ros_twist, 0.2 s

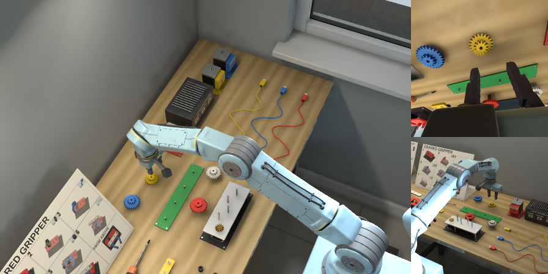R 756 -32 83, -1 0 -100, -12 -99 0, 39. Camera 119 715 1603, 29 -51 -81, -89 -45 -4

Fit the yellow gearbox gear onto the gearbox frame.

twist: {linear: {x: 0.048, y: 0.033, z: -0.071}, angular: {x: 0.00, y: 0.00, z: 0.00}}
gripper: {position: 0.039}
